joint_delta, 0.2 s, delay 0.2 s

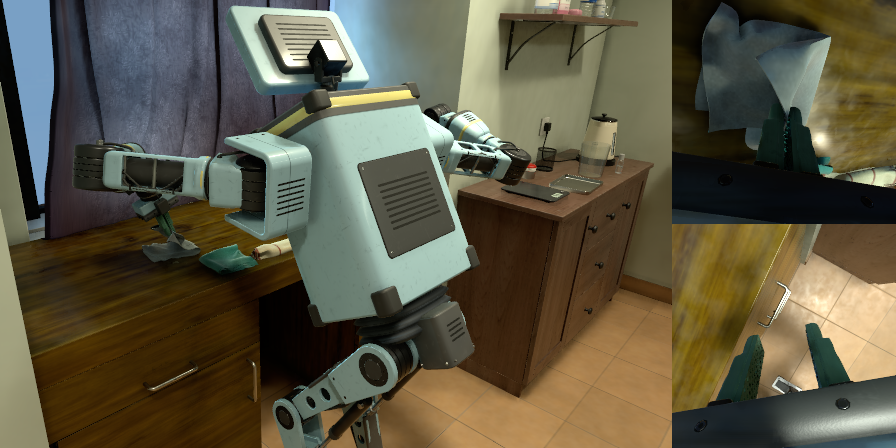R joints 141 125 -93 121 77 -98 43, 242 -632 932, 17 -20 -97, -76 -65 0, 40. L joints 124 41 -108 89 109 -60 41, 567 185 830, 0 -35 -94, 1 -94 35, 3. Torso joints 366. Base. Camera -730 878 1399, 64 -68 -36, -72 -69 4

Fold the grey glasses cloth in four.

L446548540480555525402501
